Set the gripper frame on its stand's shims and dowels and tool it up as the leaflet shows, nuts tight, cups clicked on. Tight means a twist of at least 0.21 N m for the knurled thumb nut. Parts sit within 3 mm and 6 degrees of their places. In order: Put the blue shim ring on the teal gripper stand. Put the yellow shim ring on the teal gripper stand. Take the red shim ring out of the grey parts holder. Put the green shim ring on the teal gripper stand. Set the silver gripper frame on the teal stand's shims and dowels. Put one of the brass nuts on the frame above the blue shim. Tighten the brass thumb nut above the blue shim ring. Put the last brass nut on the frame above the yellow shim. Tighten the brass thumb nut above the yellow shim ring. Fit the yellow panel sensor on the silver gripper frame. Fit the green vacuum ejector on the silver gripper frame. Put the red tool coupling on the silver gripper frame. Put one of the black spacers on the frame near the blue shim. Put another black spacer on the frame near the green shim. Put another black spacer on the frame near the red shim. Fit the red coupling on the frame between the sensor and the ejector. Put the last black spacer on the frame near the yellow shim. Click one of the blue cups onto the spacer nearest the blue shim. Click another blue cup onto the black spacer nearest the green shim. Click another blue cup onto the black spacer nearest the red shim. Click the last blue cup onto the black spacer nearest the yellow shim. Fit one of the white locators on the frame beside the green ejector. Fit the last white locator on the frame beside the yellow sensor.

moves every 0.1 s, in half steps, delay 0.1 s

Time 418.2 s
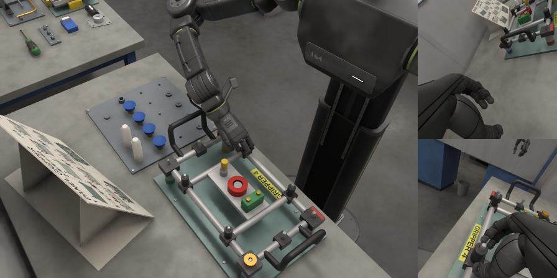C549 R526707424530594514550496413030t512518604i520561606m505560606r491535554l482533549e486657510 L615677296500600500600500491032t512483604i520439606m505438605r492466555l482467550e676628354

R499476504r500500501
R495460503498502502500
R489444508498506502500t501497500i500502500m500503500r500499501
R469432519497512506500t501492500i500508500m500509500
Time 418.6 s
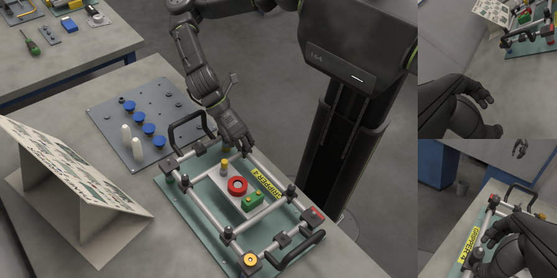C549 R526702425530595513549496413030t512518604i520561606m505560606r492534555l482533550e485656510 L615677296500600500600500491032t512483604i520439606m505438605r492466555l482467550e676628354

R442430532497518508500t500490500i500509500m500510500
R416436544496522510500
R397446551496526510500t500496500
R386460557496526512500
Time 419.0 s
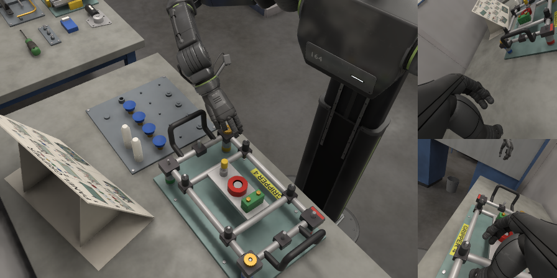C549 R513690431526596507538496407049t512509604i520570606m505570606r492534555l482533550e486644522 L615677296500600500600500491032t512483604i520439606m505438605r492466555l482467550e676628354

R380472558496526514500
R379484560498526514500
R377496560498526514500
R379510560500526512500
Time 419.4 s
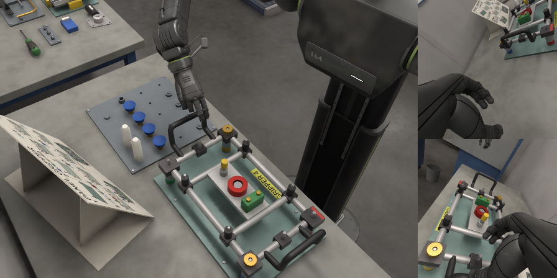C549 R494686439520598502525497403049t513508604i520570606m505570606r492534555l482533550e490635531 L615677296500600500600500491032t512483604i520439606m505438605r492466555l482467550e676628354

R380522558500526514500
R386538557500528514500
R390554554502528514500
R404574548502528514500
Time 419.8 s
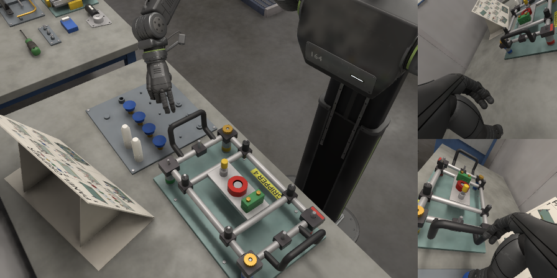C549 R473691449513599498509497400049t513508604i520570606m505570606r492534555l482533550e494630537 L614677296500600500600500491032t512483604i520439606m505438605r492466555l482467550e676628354

R417590542504526515500
R438602533504524515500
R456602524504522513500
R478592513502518510500
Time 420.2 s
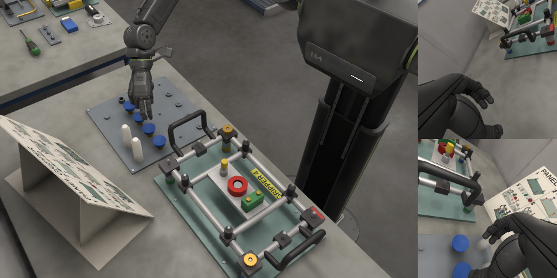C549 R458708456504600499492499400049t513508604i520570606m505570606r492534555l482533550e493634535 L614677296500600500600500491032t512483604i520439606m505438605r492466555l482467550e676628354

R491576507503516509500
R500556502501510506500
R502536500501506504500
hold
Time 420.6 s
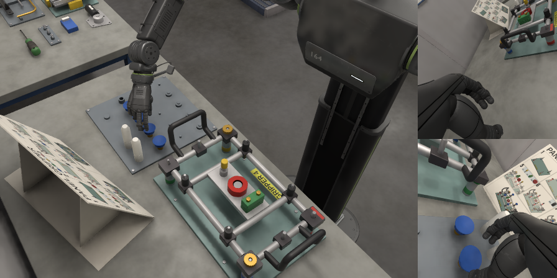C549 R456719456501600500485500401049t513508604i520570606m505570606r492534555l482533550e492638534 L614677296500600500600500491032t512483604i520439606m505438605r492466555l482467550e676628354

hold
hold
R502500502
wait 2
R502508502
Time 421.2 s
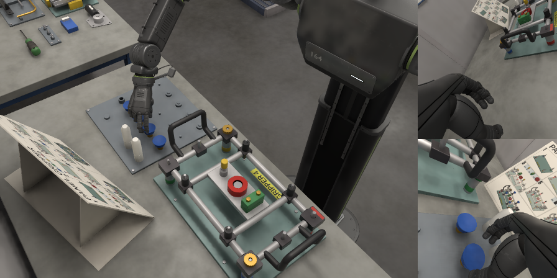C549 R456720456500600500484500401049t513508604i520570606m505570606r492534555l482533550e492639533 L614677296500600500600500491032t512483604i520439606m505438605r492466555l482467550e676628354

R502516502
R502524502
R502528502
R502528502
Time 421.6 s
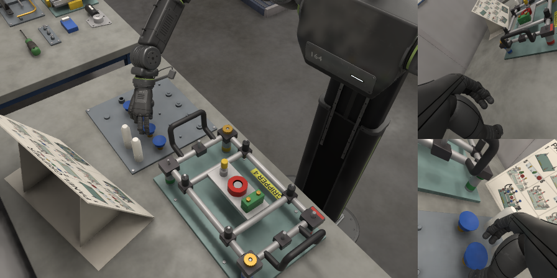C549 R456723456500600500484500401049t513508604i520570606m505570606r492534555l482533550e492641532 L614677296500600500600500491032t512483604i520439606m505438605r492466555l482467550e676628354

R502524502t500504500i500498500m500497500e494508489
R502516502t500506500i500496500m500495500
R500508500t500506500m500495500
Rt500505500i500495500m500494500
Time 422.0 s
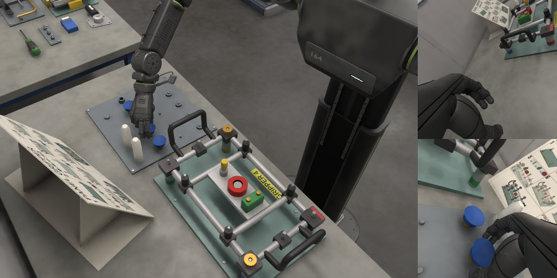C549 R456727457500600500484500401045t513511604i520568606m505568606r492534555l482533550e491642531 L614677296500600500600500491032t512483604i520439606m505438605r492466555l482467550e676628354

Rt500504500i500495500m500494500
R502500502t500504500i500494500m500494500
Rt500504500i500494500m500494500
Rt500504500i500494500m500494500
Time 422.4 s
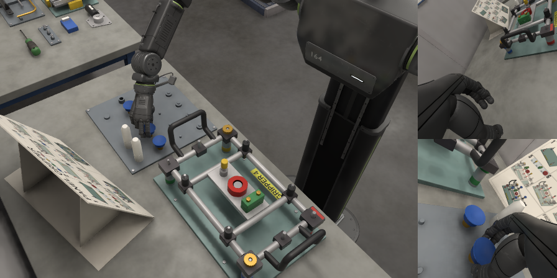C549 R456728456500600500484500401032t513516604i520562606m505561606r492534555l482533550e491642531 L614677296500600500600500491032t512483604i520439606m505438605r492466555l482467550e676628354

R500498502t500501500i500498500m500499500
R500490502t500505499i500497499m500498499r500500499l500500499
R502476502t500506499r500500497l500500498
R502454500t500507499i500496499m500496499
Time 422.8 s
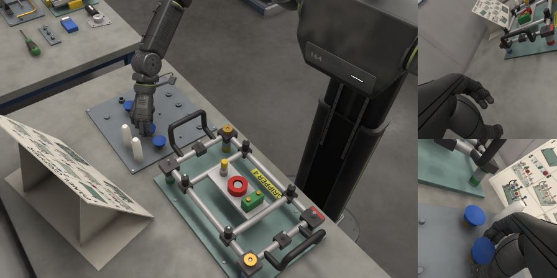C549 R456727456500600500484500401030t513517605i520560606m505559606r492534555l482533550e491641531 L614677296500600500600500491032t512483604i520439606m505438605r492466555l482467550e676628354

R504432499l500500498
R507408491r500500498l500500498
R513390482t501506499
R521382469
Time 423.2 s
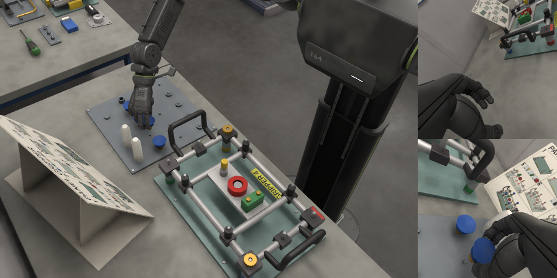C549 R457717456500600500484500401028t513517604i520559605m505558606r492534552l482533547e492637534 L614677296500600500600500491032t512483604i520439606m505438605r492466555l482467550e676628354

R527380454
R538386439r500501499l500501499
R546396424
R554412411
